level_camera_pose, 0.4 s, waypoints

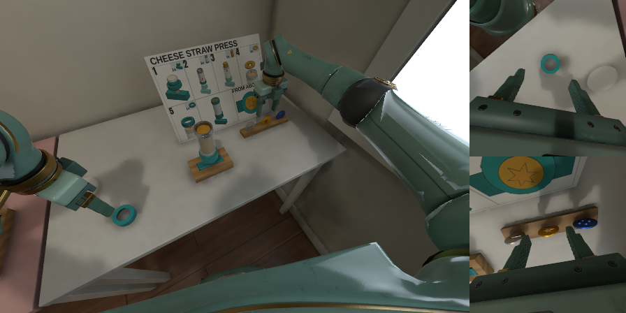R 124 429 533, 0 100 0, 89 0 46, 62. L -315 362 133, 0 100 0, -94 0 33, 78. Base. Camera 510, 0 81 59, 100 0 0
R531607383500600500589500546062 L421590283500600500406500533078 B500500500

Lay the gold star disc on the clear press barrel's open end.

R531617383
